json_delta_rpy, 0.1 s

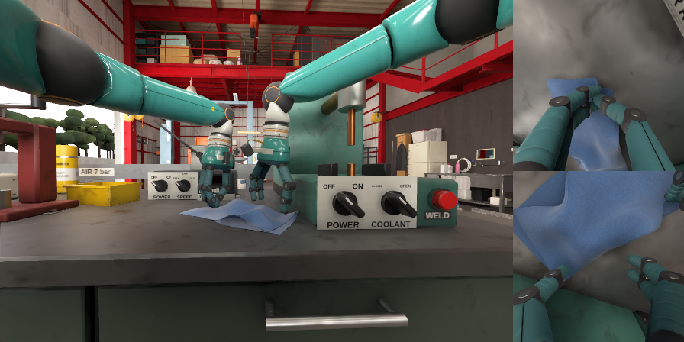R 595 -52 852, 10 7 -99, 84 53 13, 84, tips 0 -51 145, 12 50 147, -12 50 147. L 646 89 839, -8 7 -99, 70 -70 -10, 0, tips 0 0 145, 12 -3 147, -12 -1 146. Camera 180 -4 930, 100 -4 -2, -4 -100 0

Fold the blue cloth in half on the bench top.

{"right": {"position": {"x": -0.1, "y": -0.1, "z": -2.5}}}
